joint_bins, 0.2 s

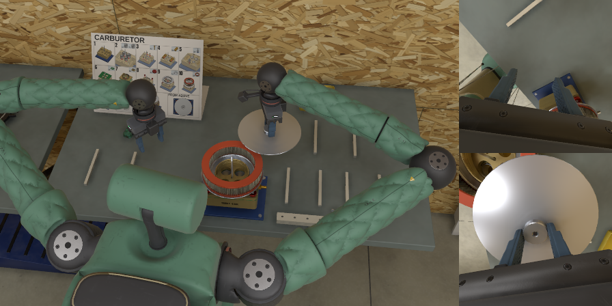R joints 107 51 -87 122 108 -98 141, 612 -180 239, 0 0 -100, 93 38 0, 39. L joints 118 55 -97 136 -67 90 -50, 500 179 216, 0 0 -100, 76 -65 0, 60. Torso joints 528. Base. Camera -575 -334 1512, 63 15 -76, 21 -98 -2

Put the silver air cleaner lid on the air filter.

131 119 132 141 136 131 104 67 128 128 128 128 128 128 129 139 128 128 128 128
